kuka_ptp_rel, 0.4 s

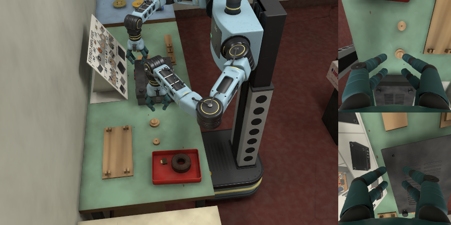R joints 80 44 -85 101 83 -89 -113, 479 -167 945, 0 1 -100, -98 19 0, 32, tips 18 -24 131, 19 24 131, -19 24 131, -19 -24 131. L joints 70 58 -70 122 82 -98 -119, 403 205 974, 0 0 -100, 100 0 0, 31, tips 19 23 131, 19 -23 131, -19 -24 131, -19 23 131. Torso joints 720. Base. Camera 428 1248 2030, -5 -68 -73, -99 11 -4

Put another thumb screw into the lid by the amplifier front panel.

R: PTP_REL {A1 -0.43, A2 14.42, A3 0.83, A4 -1.18, A5 1.60, A6 1.44, A7 -9.89}
R: GRIP(31.0)
L: GRIP(30.8)
